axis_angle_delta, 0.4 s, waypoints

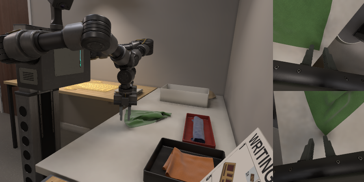R 458 11 832, 1 0 -100, 91 40 1, 26. L 358 249 824, 1 0 -100, -94 -35 -1, 26. Base. Camera 821 -760 1161, -36 91 -22, 92 38 5

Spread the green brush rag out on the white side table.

right position: 1.4 1.2 -2.4; rotation: 0.05 -0.07 1.00 23.5
left position: -0.6 0.4 -1.6; rotation: 0.19 -0.60 0.78 3.3
